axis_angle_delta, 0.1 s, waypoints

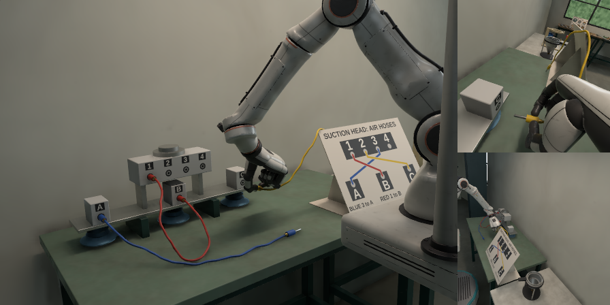R 601 137 85, 35 1 -94, 4 -100 1, 0, tips 21 50 155, 27 79 157, 9 64 88, -15 61 79, -32 60 72. Base. Camera -464 816 490, 86 -46 -21, -48 -87 -4

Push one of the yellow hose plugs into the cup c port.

position: 1.9 0.0 -0.1; rotation: -0.42 -0.01 0.91 0.4; gripper: 0.1; thumb: 0.4 1.2 -0.6; index: 0.2 -1.2 -0.6; middle: 0.0 0.0 0.0; ring: 0.0 0.0 0.0; little: 0.1 0.0 0.0
base: 0.0 0.0 0.0
